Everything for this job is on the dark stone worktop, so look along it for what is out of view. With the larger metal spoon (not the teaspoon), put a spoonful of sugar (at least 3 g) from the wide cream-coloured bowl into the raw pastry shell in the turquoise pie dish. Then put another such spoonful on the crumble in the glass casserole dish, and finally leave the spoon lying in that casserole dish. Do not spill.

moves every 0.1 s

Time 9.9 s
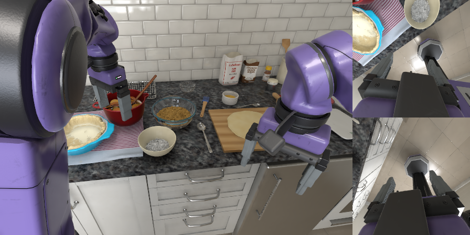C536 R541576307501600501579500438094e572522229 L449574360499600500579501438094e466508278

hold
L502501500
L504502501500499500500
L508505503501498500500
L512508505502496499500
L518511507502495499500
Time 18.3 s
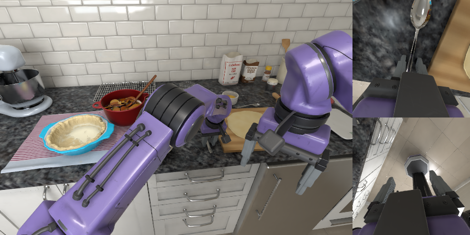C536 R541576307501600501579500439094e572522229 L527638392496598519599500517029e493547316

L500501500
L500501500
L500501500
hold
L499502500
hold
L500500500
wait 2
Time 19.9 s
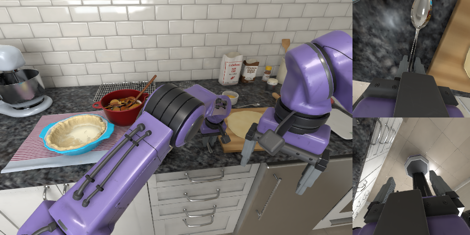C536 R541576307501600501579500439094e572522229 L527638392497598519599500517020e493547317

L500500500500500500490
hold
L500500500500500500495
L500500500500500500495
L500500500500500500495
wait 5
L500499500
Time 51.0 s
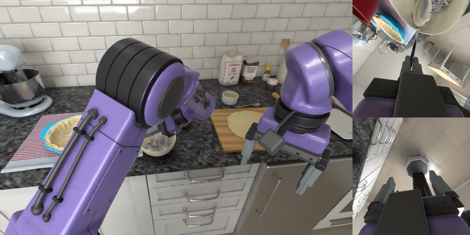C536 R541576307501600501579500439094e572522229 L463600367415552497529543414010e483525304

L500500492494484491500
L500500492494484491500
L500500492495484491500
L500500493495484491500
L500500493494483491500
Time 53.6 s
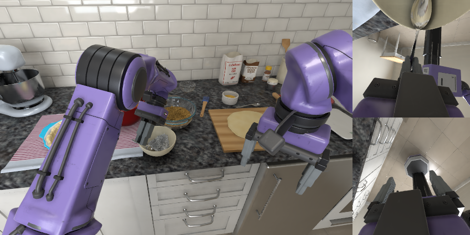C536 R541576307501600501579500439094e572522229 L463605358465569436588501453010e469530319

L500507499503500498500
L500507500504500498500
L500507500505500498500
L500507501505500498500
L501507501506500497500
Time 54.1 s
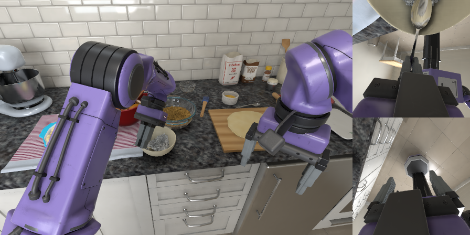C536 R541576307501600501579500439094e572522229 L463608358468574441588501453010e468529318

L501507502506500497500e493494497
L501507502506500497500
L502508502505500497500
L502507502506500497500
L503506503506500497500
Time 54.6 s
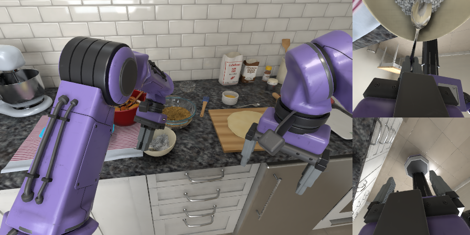C536 R541576307501600501579500439094e572522229 L464612359472581449588501453010e466527317

L503506503506500497500
L503506503505500497500
L502505504505500497500
L502505504506500497500
L502505503506500497500
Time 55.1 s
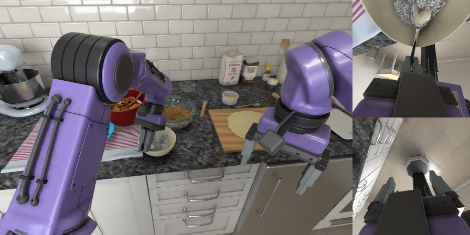C536 R541576307501600501579500439094e572522229 L465615361476586456588501453010e464525315

L503505503506500497500
L503504504505500497500
L503503504505500497500
L502503505505500497500
L502502505505500497500
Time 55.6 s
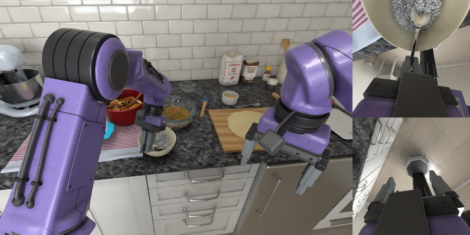C536 R541576307501600501579500439094e572522229 L466617363480591463588500453010e463523314

L502501505505500497500
L502500505505500498500
L501500505505500498500
L501500504506500497500
L501500504506500497500
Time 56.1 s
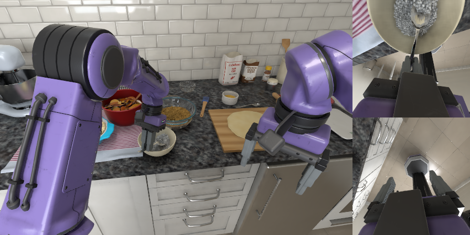C536 R541576307501600501579500439094e572522229 L467617365484594471588501453010e462521312

L500501503506500497500
L500501503506500497500
L501502502506500497500
L501501502506500497500
L501501502506500497500
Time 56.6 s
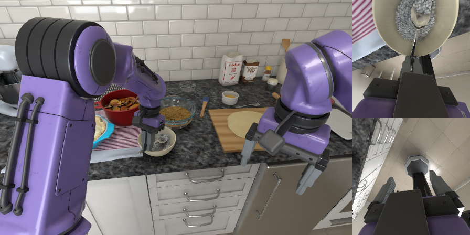C536 R541576307501600501579500439094e572522229 L467618367488597480588501453010e460519309

L501500502506500496500
L501500501506500496500
L500500501507500497500
L499500500507500497500
L499500499506500497500
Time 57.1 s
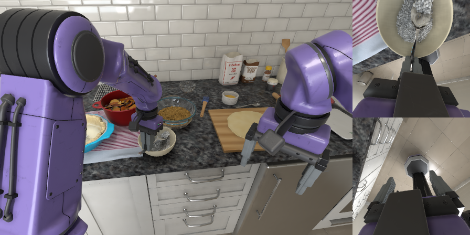C536 R541576307501600501579500439094e572522229 L467619367494599490588501453010e458516305

L499500498506500497500
L499500498506500497500
L499499498506500497500
L499499498506500497500
L499499498506500497500
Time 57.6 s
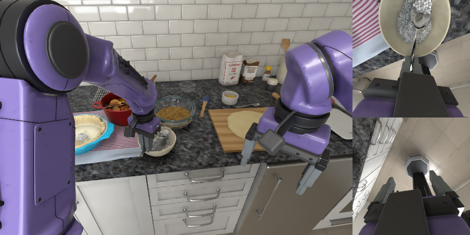C536 R541576307501600501579500439094e572522229 L467619366499600500588501453010e455513301

L499499498506500497500
L499499498506500496500
L498499498506500497500
L497499497506500497500
L497499497506500497500
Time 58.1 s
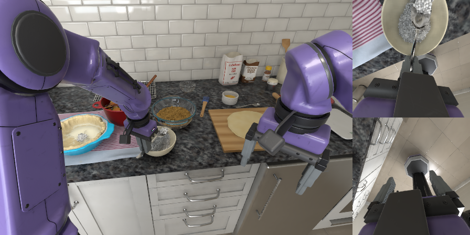C536 R541576307501600501579500439094e572522229 L466618365504599510588501453010e451511297

L498499496505500497500
L498500496505500497500
L498500497505500497500e500496491
L498499498506500497500e506496490
L498499498505500497500e511497489
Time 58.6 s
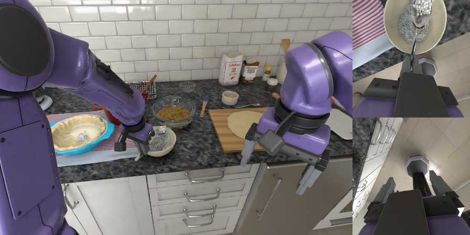C536 R541576307501600501579500439094e572522229 L465619364509598517588500453010e450509292

L499499498505500498500e511498490
L499499499504500498500e510498492
L499499499503500499500
L499499499
hold
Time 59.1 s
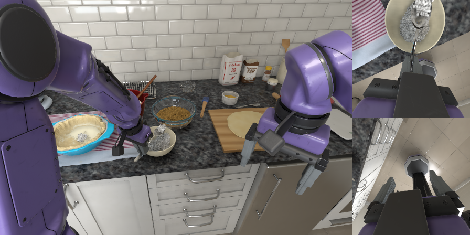C536 R541576307501600501579500439094e572522229 L464618364511597523588501453010e453509289

hold
hold
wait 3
L501500500
L502499501500499500500
L503498502500498500500
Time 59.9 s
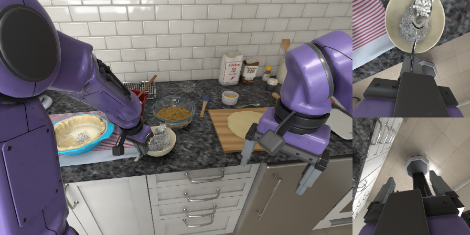C536 R541576307501600501579500439094e572522229 L465618364511597523589501454010e454509289

L504498503500497500500
L506498504499496500500e512502501
L508498505499495500500
L509497506499494500500
L510497506499493500500
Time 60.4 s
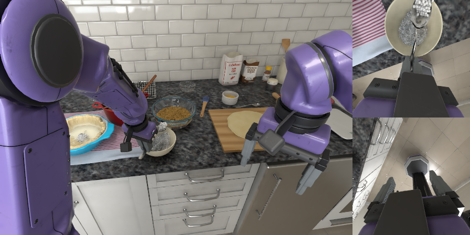C536 R541576307501600501579500439094e572522229 L468617366509597522592500461010e459509289

L512496508499492500500
L513497509499491501500
L515497511499490500500
L516497511499489500500
L517498512499489500500
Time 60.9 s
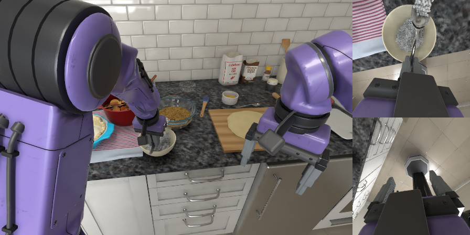C536 R541576307501600501579500439094e572522229 L475616370505598521597500476010e468512291

L517498512499489500500
L517498513500489500500
L517498514500488500500
L517499514500488500500
L517499515499489500500
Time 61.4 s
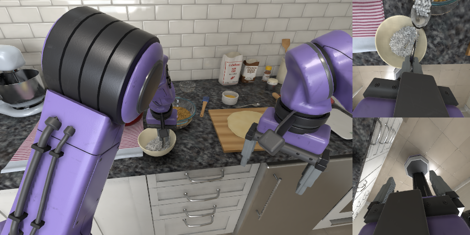C536 R541576307501600501579500439094e572522229 L483615376500598520600501495010e477517294

L517499515499489500500
L517499516500489500500
L517499516500488499500
L517499516500489499500
L516499517500489500500
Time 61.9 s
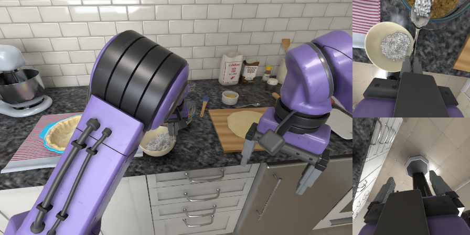C536 R541576307501600501579500439094e572522229 L491615384497598518599500514010e484523299

L516499518500489500500
L516499518500488500500
L516500518500488499500
L515500518500489499500
L514500518500490500500
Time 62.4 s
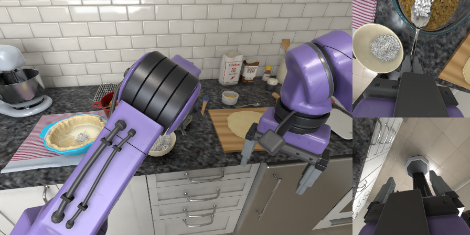C536 R541576307501600501579500439094e572522229 L499615392494598517595500532010e488530305

L512500517500491500500
L511500516500492500500
L510500514500493500500
L508500512501494500500
L506500510501495500500
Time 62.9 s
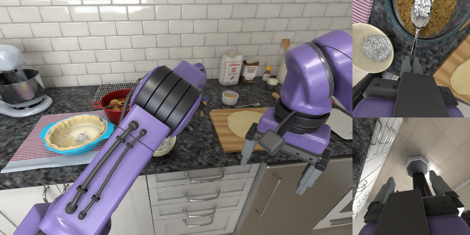C536 R541576307501600501579500439094e572522229 L504615398492598516590501543010e490537312

L505500507500496499500
L504500505500497499500
hold
L501500501
hold
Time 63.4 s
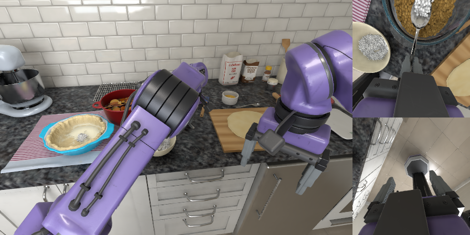C536 R541576307501600501579500439094e572522229 L505615400492599515589500546010e490540314

L500499500500499501500
hold
hold
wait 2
L500499500499500499500
L501499500498500498500
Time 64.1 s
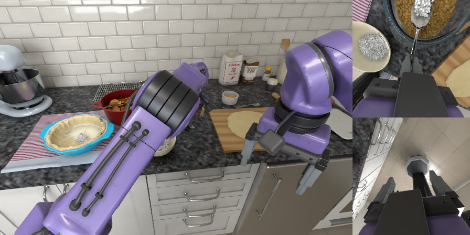C536 R541576307501600501579500439094e572522229 L505615400492599515588501547010e490540315

L501499500497500497500
L502498500494499495500
L503496501492498493500
L503494502490498491500
L503493503489498489500
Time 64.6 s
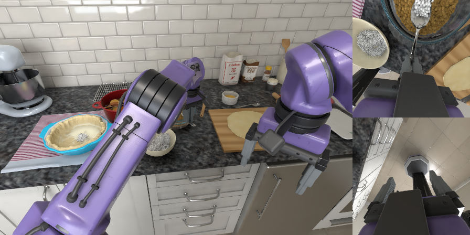C536 R541576307501600501579500439094e572522229 L506614401500600504587498549010e484542320

L502492504489497487500
L502491505489496486500
L502491505489495485500
L502490506490495484500
L501490507491494483500
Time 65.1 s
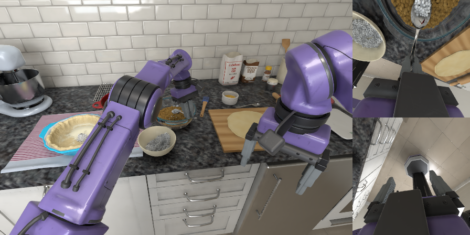C536 R541576307501600501579500439094e572522229 L508610403523597487582488556010e473549330

L500490507492493483500
L500490508493492483500
L499490508494492483500
L499490509495491482500
L499490509496489482500
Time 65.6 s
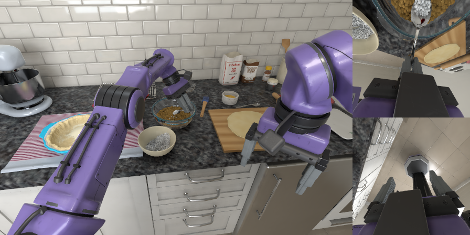C536 R541576307501600501579500439094e572522229 L508605406550584481569474567010e463554336

L499491509496488483500
L498491508497487484500e485488498
L498492508498486484500e486483495
L498492508499486485500
L499493508500485485500
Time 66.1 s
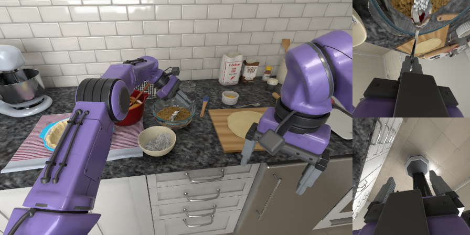C536 R541576307501600501579500439094e572522229 L507601411574567491545462581010e455549335

L499493507501485486500
L498494507501484486500
L498494506501484487500
L498495506501483487500
L498495506502483488500
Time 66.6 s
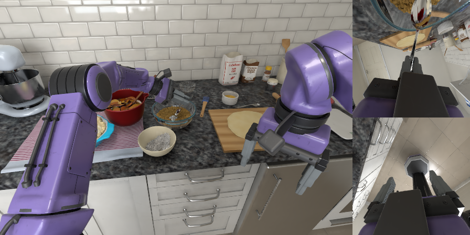C536 R541576307501600501579500439094e572522229 L507598414587548512513454588010e447541331

L498496506502483488500
L498496505502483489500
L499497504502485490500
L499497503502487492500e490493494
L499498502501490494500
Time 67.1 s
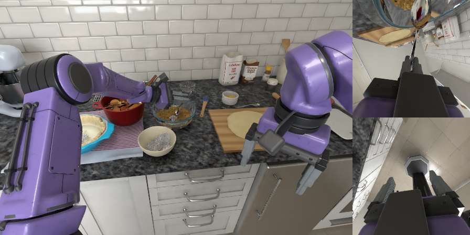C536 R541576307501600501579500439094e572522229 L507597417587532536482452586010e440536328

L499499502501492496500
hold
L500499501501498499500
hold
hold
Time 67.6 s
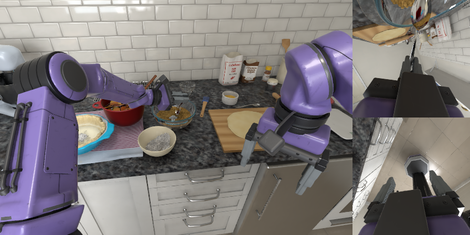C536 R541576307501600501579500439094e572522229 L507596418586528543474452584010e439535327

hold
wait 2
L499500499500502502500
L500500498500504503500
L500501497501506505500
L501501497501507507500
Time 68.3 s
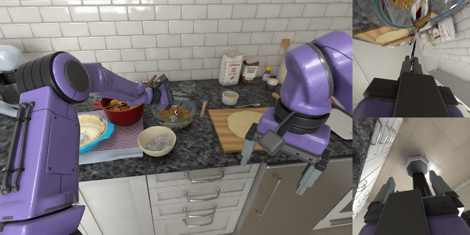C536 R541576307501600501579500439094e572522229 L507597417586532539481450585010e440535327

L500502497502509509500
L500503497501511511500
L500505497501511511500
L500504497501511512500
L499506497502510512500
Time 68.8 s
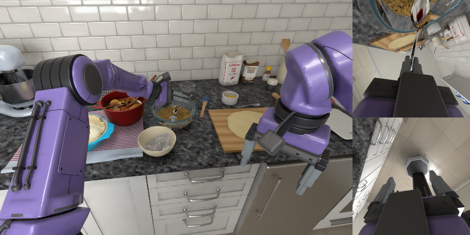C536 R541576307501600501579500439094e572522229 L506599415585547525504447585010e445536328

L499505498502510512500
L499506498501510512500
L499506499501510512500
L498507500501509513500
L498508501502508513500
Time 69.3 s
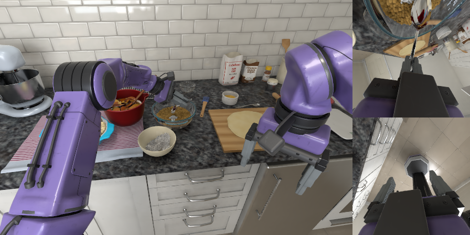C536 R541576307501600501579500439094e572522229 L505602415577563513528449581010e452539330

L498507501502508513500
L498508501501508513500
L497508502501507513500
L497509502501507513500
L496509502501507513500
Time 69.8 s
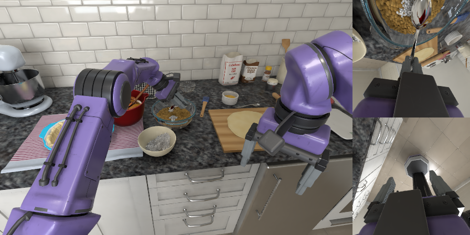C536 R541576307501600501579500439094e572522229 L504606416563577506548455576010e458544332

L496509502501506514500
L496510502501506514500
L496510503501505514500
L496510504500505514500
L495511504500505514500
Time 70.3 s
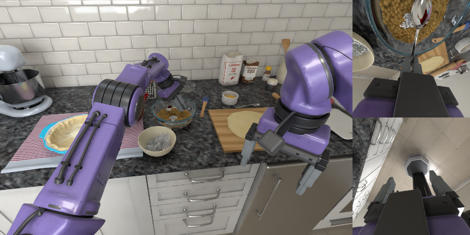C536 R541576307501600501579500439094e572522229 L501611417544590501564467570010e463551335

L494512504501504514500
L494512504501504513500
L495512505501503512500
L497513504501502510500
L497513503502501507500
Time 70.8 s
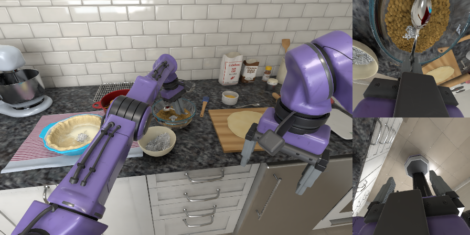C536 R541576307501600501579500439094e572522229 L499617419526596501572480566010e466564338

L499511502502501504500
L500506501
L500503500501500501500
hold
hold
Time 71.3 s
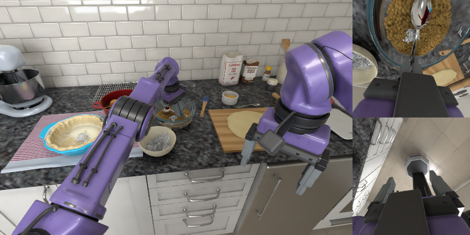C536 R541576307501600501579500439094e572522229 L499620420524597503573480565010e468564337

hold
hold
L500500499
L500502499
L500502500500500501500
L500503500
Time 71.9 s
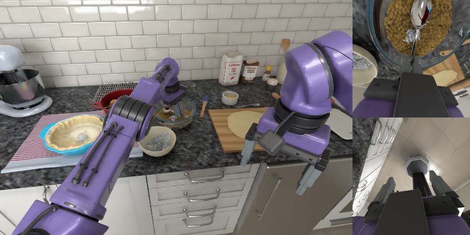C536 R541576307501600501579500439094e572522229 L499620420523597503573481566010e468563337

hold
L500502500
L500501500
hold
L500501500
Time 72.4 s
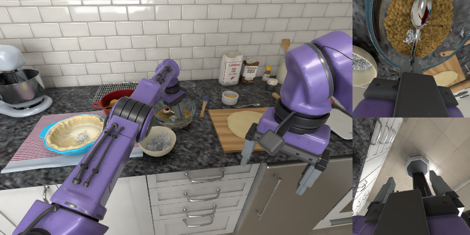C536 R541576307501600501579500439094e572522229 L499621420523597502573481566010e468564337

L500502500
hold
L500501499
hold
L500500500
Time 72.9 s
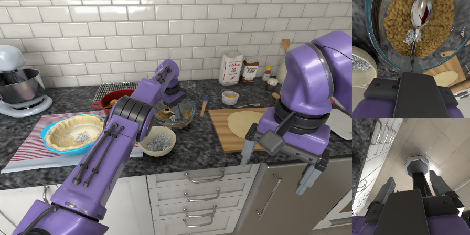C536 R541576307501600501579500439094e572522229 L499622419523597503573481565010e468564337

L500501500
L500502500
hold
L501501500
hold
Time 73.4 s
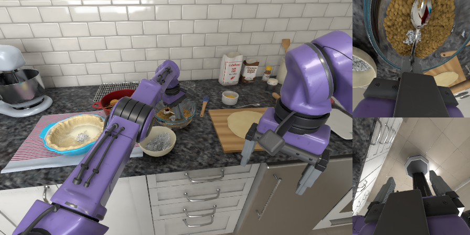C536 R541576307501600501579500439094e572522229 L499623420523597503573481566010e468564337

hold
L500501500
hold
L500502499
L500500500
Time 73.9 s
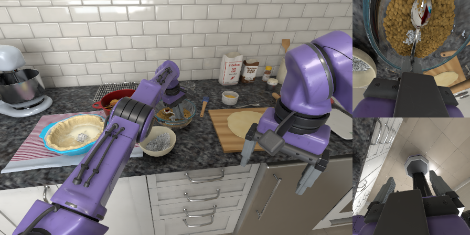C536 R541576307501600501579500439094e572522229 L499623420523597503573481566010e468565337

hold
L500500500
hold
hold
hold
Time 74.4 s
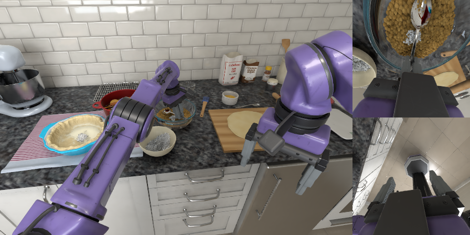C536 R541576307501600501579500439094e572522229 L499623420523597503573481566010e468565337

hold
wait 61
L500500500500500500514
L500500500500500500506
hold
hold
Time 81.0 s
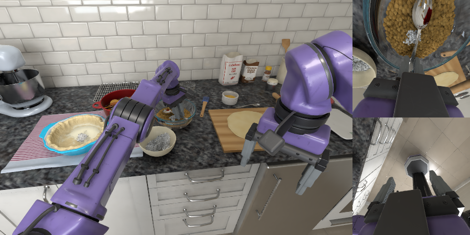C536 R541576307501600501579500439094e572522229 L499623420523597503573481566016e468565337

L500499499500500500508
hold
L500499500500500500508
L500500500
hold
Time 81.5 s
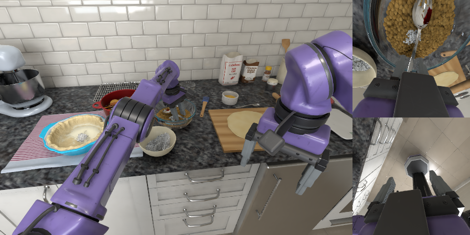C536 R541576307501600501579500439094e572522229 L499623420523597503573481566032e468565337

L500499500
L500497499
L499495499
L499492498501500500504
L498490497
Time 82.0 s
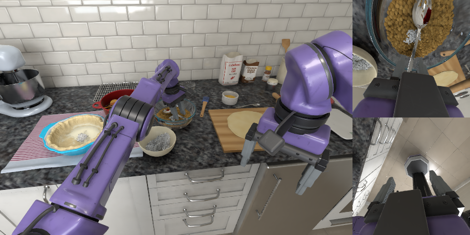C536 R541576307501600501579500439094e572522229 L499621419523597503573481566034e468563337

L498486496500500500521
L498484495
L498482495500500500520
L497483494
L497483493500500500519
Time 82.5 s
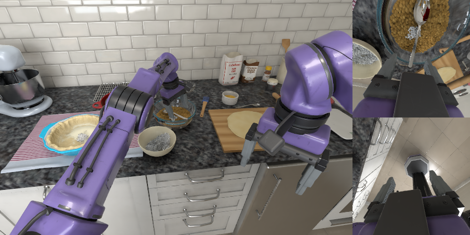C536 R541576307501600501579500439094e572522229 L497614417523597503573480565075e469554334

L498486493
L499489494
L499492496
L499495498
L499497499
